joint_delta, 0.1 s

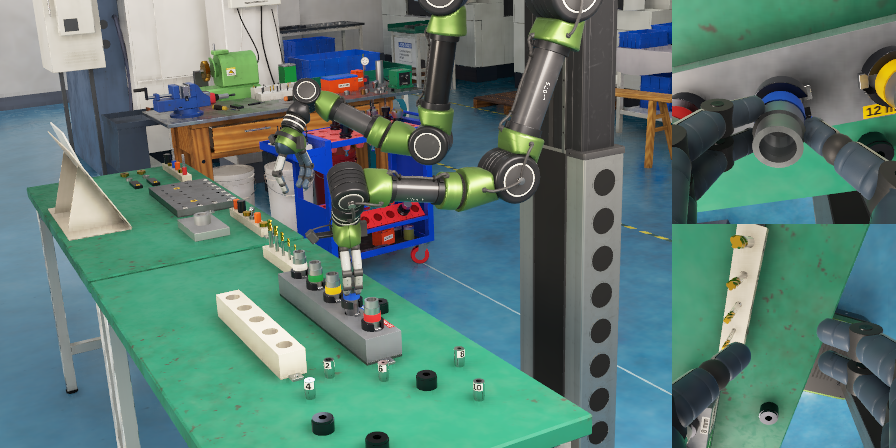R joints 41 1 116 35 -95 128, 424 -437 204, 0 0 -100, -93 -36 0, 42, tips 0 -30 145, 12 29 147, -12 29 147. L joints -8 14 87 39 -104 89, 526 96 119, 0 3 -100, -30 -95 -3, 22, tips 0 19 145, 12 -20 146, -12 -21 147. Torso joints 786. Base. Camera 1254 1669 781, -39 -87 -29, -90 43 -6

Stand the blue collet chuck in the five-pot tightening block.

R500500500500500500501t500500500i500501500m500500500 L500498487497513489485t500484494i500513495m500513495 B500500500
